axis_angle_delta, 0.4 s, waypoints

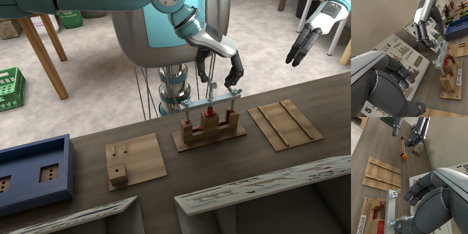R 421 25 203, 0 0 -100, 45 89 0, 40, tips 13 18 124, 21 73 125, 4 73 125. L 404 236 208, 1 -37 -93, -66 69 -28, 40, tips 15 -19 125, 21 -75 126, 4 -74 125. Base. Camera 856 -161 565, -68 12 -72, 24 97 -6

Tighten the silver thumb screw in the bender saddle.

right position: 0.3 -1.5 -0.6; rotation: 0.01 0.00 1.00 17.9; gripper: 3.3; thumb: 0.3 0.0 0.0; index: 0.0 -0.7 0.0; middle: 0.0 -0.8 0.0
left position: 0.0 0.0 0.0; gripper: 4.0; thumb: 0.0 0.0 0.0; index: 0.0 0.0 0.0; middle: 0.0 0.0 0.0
base: 0.0 0.0 0.0
